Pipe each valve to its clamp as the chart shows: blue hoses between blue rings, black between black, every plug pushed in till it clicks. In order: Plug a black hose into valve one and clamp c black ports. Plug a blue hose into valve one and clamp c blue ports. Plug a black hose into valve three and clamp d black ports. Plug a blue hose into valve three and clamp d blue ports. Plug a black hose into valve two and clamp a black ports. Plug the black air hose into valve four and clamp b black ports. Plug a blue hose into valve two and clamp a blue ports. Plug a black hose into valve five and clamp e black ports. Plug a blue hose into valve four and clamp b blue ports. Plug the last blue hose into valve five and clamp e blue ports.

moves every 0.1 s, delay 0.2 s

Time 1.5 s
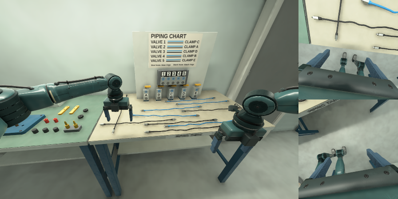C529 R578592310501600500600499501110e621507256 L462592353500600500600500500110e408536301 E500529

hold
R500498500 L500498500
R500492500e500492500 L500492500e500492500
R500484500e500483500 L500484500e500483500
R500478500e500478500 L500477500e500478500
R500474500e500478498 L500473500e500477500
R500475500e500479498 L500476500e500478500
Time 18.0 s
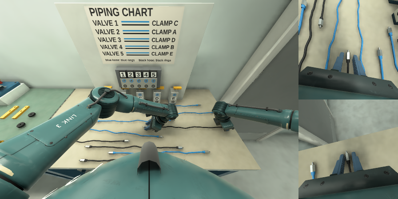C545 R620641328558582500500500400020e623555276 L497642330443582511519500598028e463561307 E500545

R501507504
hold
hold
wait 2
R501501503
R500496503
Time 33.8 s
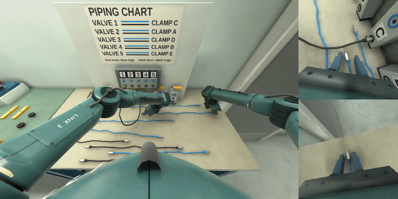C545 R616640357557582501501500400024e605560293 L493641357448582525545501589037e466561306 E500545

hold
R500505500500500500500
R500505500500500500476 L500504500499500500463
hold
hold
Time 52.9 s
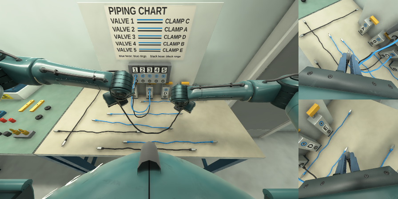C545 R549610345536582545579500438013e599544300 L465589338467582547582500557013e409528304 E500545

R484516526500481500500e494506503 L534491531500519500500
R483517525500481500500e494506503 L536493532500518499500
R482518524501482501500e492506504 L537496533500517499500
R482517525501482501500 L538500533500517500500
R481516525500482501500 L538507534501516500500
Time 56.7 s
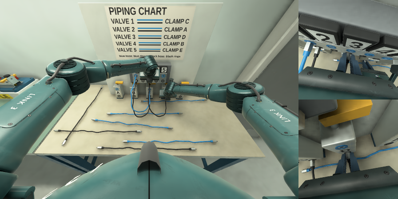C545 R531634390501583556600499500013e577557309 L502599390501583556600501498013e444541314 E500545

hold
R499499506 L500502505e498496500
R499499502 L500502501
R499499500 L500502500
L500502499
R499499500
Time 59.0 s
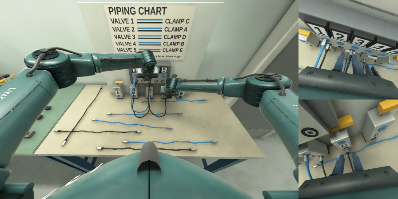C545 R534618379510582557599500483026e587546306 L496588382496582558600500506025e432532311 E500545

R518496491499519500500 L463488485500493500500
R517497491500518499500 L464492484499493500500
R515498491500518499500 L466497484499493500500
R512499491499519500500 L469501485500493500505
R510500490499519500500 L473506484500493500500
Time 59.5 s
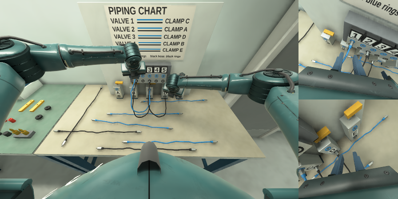C545 R544614374529582550587500450029e587545306 L477581373489582556598500519029e415527306 E500545

R508500489500518500504 L476510483500492500500e483501492
R505500489500518500500 L479515482500492500500e486502493
R503500489499519499500 L481518482500492501500
R502500489499519499500e489501503 L482522483499491500500
R501501488500518500500e490501503 L483523484499490500500
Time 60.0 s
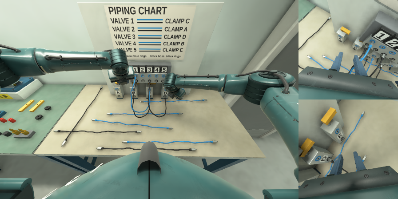C545 R548614368543582537564501423033e583547308 L463586364482582555595500532034e406528302 E500545

R502502488500518500500e490504503 L484524485500489500504
R501502489499518500500e491505502 L484525486500489500503
R502503490499519500500e489505503 L482525488500487500500
R502504490500519499500 L481525490500486500500
R504504491500518499500 L480524492500485500500
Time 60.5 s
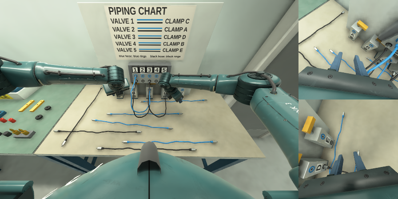C545 R549614362553582520535500406033e578549309 L454599356472582550587500550037e402534300 E500545

R504505491500518500500 L479523495500484500500
R505506492500519500500 L477522496499483500500
R506508493499519500500 L476522498499482500500e502511501
R507509494499518500500 L476523499500481500500e502510501
R506511495500518500500 L478523500500482500500
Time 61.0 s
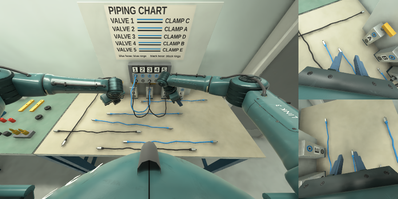C545 R551617357558582500500500400033e574553309 L442611353458582539568500574037e402541300 E500545

R506514496500517500500 L481523502500484500500
R504516498500514500500 L485523502500487500500
R503518501500509500500 L491523502500491500500
R501518502500505500500 L497520503500495500500
R500512501 L500512502
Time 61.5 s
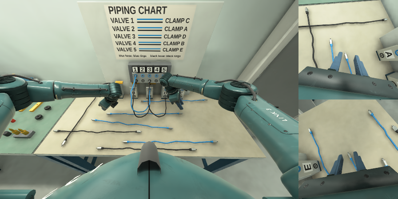C545 R554624355555582483470500405033e570559309 L432624353448582525543500590037e404549301 E500545

hold
hold
hold
R501510500500498500503 L500511502500502500500
R501521498500495500500 L501522502500504500500
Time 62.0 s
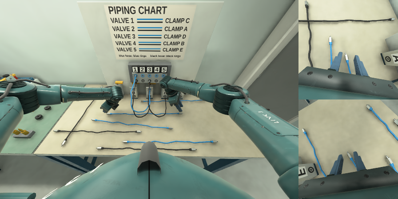C545 R554628355554582481468500405033e568560309 L432628354448582523541500591037e405551301 E500545

R500524497500495500496e497508497 L501526501500504500500e507510502
R500520499501496500500 L502522501
R500517500 L501519500500501500500
R500516499 L500516500
R500509500 L500509500
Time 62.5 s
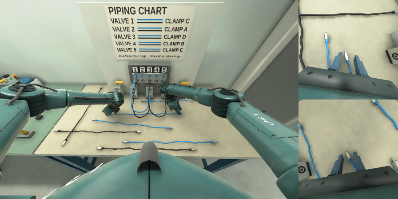C545 R554638355555582485474500403030e566565307 L432639355449582525545500589037e408556302 E500545

hold
R500502500500500500470 L500503500500500500463
hold
hold
hold
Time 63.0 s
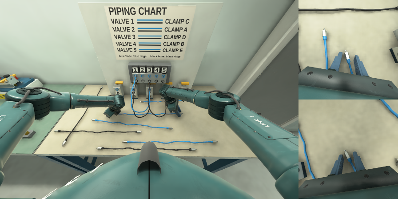C545 R554641355556582485474500403026e565566307 L432642355449582526545500589032e409558302 E500545

hold
hold
hold
hold
hold
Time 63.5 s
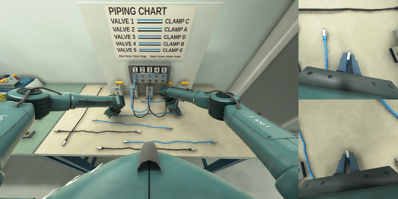C545 R554641355556582485474500403011e565566307 L433642355449582526545500589011e409558302 E500545

hold
R500494495 L499494495
R500487489 L500486488
R500483480 L501481480
R498484473499500500500 L502483473
R498488475 L502487476e490491496
R498489480e514493499 L502489481e493491498
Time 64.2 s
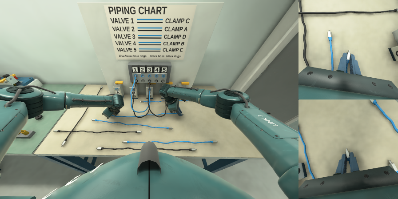C545 R554636348555582486475501403011e575564306 L433636348449582526545500589011e403554300 E500545

R497484482499498500500 L504484482499502500500
R496478482500494500500 L507477482500504500500
R496475485500491500500 L509472486500506500500
R497477492500489500500 L510472492500507500500
R498483498499490500500 L509478498500506500500
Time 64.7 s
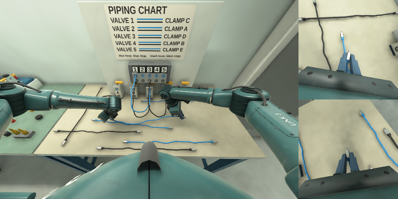C545 R552628338556582488479500402011e582560306 L435628338450582528548500588011e400549298 E500545

R499488501499492499500 L507485501500504501500
R499494501 L504492501
R500499500500499500500 L502498500499501500500
L500500500
R500500500
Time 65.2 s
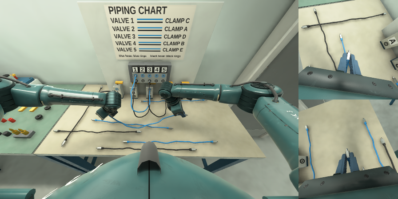C545 R551620337558582496494500400011e585555306 L439617337452582532556500583011e398545298 E500545

hold
R499496502500497500500 L502495501501502500500e501494501
R499491504500493500500 L506487503500504500500
R500485506500489500500 L511478506500507500500
R500482509500485500500 L515472509500509500500
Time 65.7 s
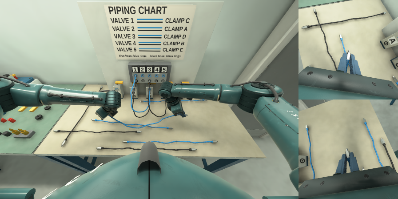C545 R551618337557582498498500400011e586554306 L440616337453582533558500582011e398542298 E500545

R499481512500483500500e506483500 L517469511500511500500
R498481513500482500500e505483500 L517469513500511500500
R498482514501482500500e507483499 L518470514500512500500
R498485515501482501500 L519472515500512500500
R498488515500482500500 L519475515500512500500
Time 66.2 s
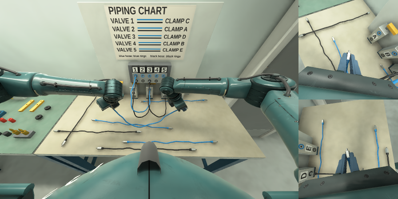C545 R551609343556582515527500404011e588546306 L448601343460582541572500570011e401535299 E500545

R496490515500482500500 L519477516500512500500e507485503
R495493514500483500500 L520480516500512500500
R495496514500483501500 L521482517500512499500
R494499514501482501500 L522486516500513499500
R493501514501482500500 L522488516501513500500
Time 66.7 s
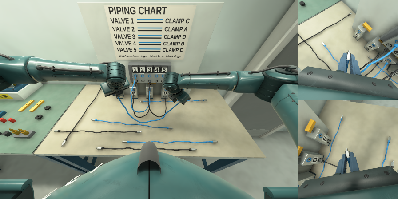C545 R549604351548582532556500417011e591542305 L458588351470582549586500552011e405528301 E500545

R492503513500482500500 L523490516501513500500
R491506513500482500500e502498499 L523492516500513500500
R490507513501482500500 L524494516500513500500
R489507513501482501500 L526496516500512500500
R489508512500482501500 L527497516500512500500
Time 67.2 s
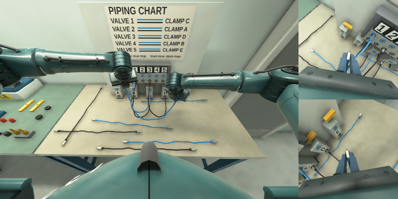C545 R545606358534582546581500441011e593541304 L471583360483582555596500530011e411527304 E500545

R488507514500482500500 L528497516500511500500e519498507
R487505515500482500500 L530496515500510499500
R485502516501482501500e500498500 L533495514500509499500
R484500517501483501500 L535497514500507500500
R484499519500483500500 L535499514501504500500
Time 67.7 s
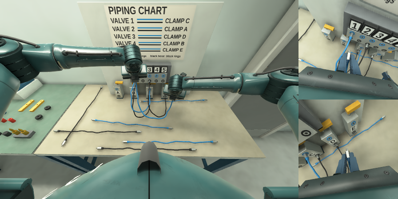C545 R538609366517582555596500471011e594542303 L486580368495582557600500509011e422527308 E500545

R487505521500485500500 L528506516501503500500
R492512522501488501500 L518514517500504500500
R496517518500492501500 L509518517
R498516515500496500500 L503517514
R499511509 L501511509501501500500
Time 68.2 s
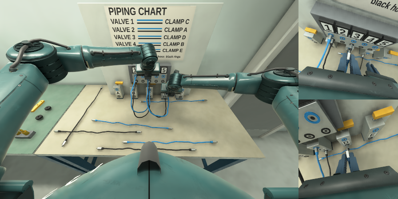C545 R532613376501582557600500498011e590545305 L501585376499582557600500501011e435532311 E500545

hold
R500500500 L500500500
hold
hold
R501502506 L501502506500501500500
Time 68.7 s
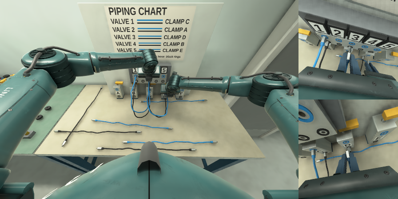C545 R531617380500582557600500500011e589547306 L501588380500582558600500500011e436534312 E500545

R501503512 L503503512
R500503513 L503503512499501500500
R500501511e493498503 L502502511
R500500510 L500501510
R500499510 L500501509
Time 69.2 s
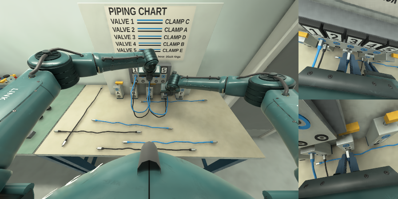C545 R531618384500582557600500500011e586548307 L502589384500582557600500499011e439536312 E500545

R500500510 L500501509
R500500511 L500501510e505498499
R500501514 L499501512501500499500
R500501516 L499501514
L499502513
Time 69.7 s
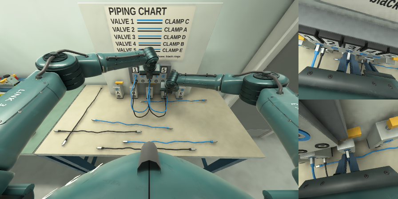C545 R531617388500583556600500500011e583548308 L502589388501583556600500499011e442536313 E500545

hold
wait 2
R500501514
R500501515
R500501516
hold
